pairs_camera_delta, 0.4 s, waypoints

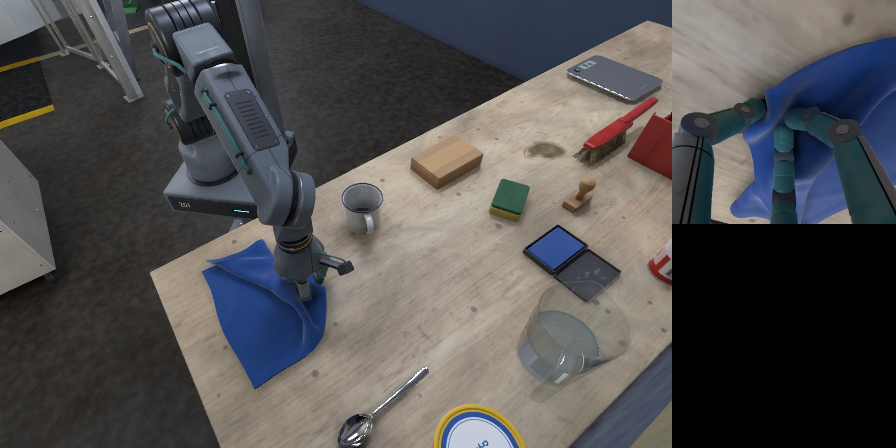R -58 124 745, 6 64 76, -80 49 -35, 15, tips 0 -28 149, 8 5 147, -8 5 147. Camera 662, -6 -64 -76

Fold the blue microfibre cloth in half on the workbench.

position x=-1 y=+2 z=+2 rotation rx=+0.0 ry=-0.2 rz=+0.2 grip=-7 thumb thumb_x=+0 thumb_y=+12 thumb_z=+0 index index_x=+0 index_y=+0 index_z=+0 middle middle_x=+0 middle_y=+0 middle_z=+0
